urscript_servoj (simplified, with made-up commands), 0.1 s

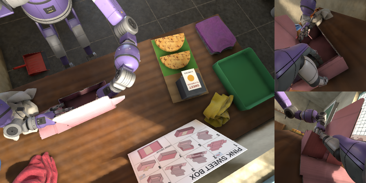R joints 95 52 -102 65 4 60 68, 526 -174 0, 2 67 -74, 32 70 64, 28, tips 54 104 74, 26 141 101, 4 154 102, -17 143 99. L joints 85 22 -45 75 -100 86 124, 553 55 41, -1 3 -100, 6 100 3, 37, tips 16 -20 124, 23 -72 125, 6 -72 124, -10 -40 64. Torso joints 375. Base. Camera 776 39 843, -20 20 -96, 49 87 8
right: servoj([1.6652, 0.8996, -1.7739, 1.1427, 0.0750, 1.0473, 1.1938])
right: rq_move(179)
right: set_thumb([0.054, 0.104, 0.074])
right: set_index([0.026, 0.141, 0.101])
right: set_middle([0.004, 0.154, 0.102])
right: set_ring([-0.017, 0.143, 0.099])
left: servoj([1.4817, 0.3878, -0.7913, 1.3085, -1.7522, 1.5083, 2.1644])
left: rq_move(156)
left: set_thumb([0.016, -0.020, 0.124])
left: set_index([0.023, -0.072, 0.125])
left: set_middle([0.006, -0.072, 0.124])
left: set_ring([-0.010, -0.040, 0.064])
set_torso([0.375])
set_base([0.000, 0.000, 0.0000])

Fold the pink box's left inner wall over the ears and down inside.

right: servoj([1.6554, 0.8850, -1.7794, 1.1187, 0.0720, 1.0521, 1.1936])
right: rq_move(173)
right: set_thumb([0.057, 0.102, 0.076])
right: set_index([0.027, 0.143, 0.097])
right: set_ring([-0.019, 0.140, 0.102])
left: servoj([1.4997, 0.3697, -0.8196, 1.2670, -1.7825, 1.5110, 2.1559])
left: rq_move(255)
left: set_thumb([0.019, -0.059, 0.110])
left: set_index([0.021, -0.056, 0.121])
left: set_middle([0.005, -0.056, 0.119])
left: set_ring([-0.010, -0.040, 0.061])
set_base([0.000, 0.000, -0.0003])
